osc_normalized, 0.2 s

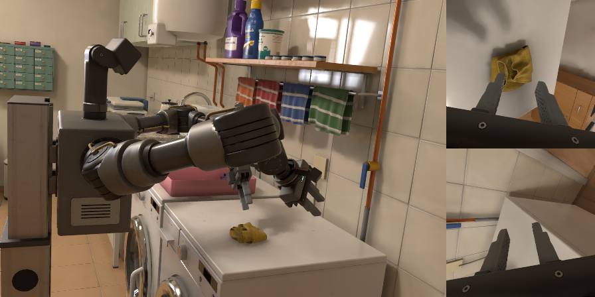R 582 -323 1048, 76 8 -64, -50 -56 -66, 34. L 537 3 947, 4 -64 -77, -17 -76 63, 45. Base. Camera -50 -1242 1375, 36 92 -18, 93 -35 8

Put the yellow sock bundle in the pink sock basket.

[0.000, 0.000, 0.000, 0.000, 0.000, 0.000, 0.38, -0.007, 0.007, 0.038, 0.091, -0.126, -0.158, 0.08, 0.000, 0.000, 0.000]
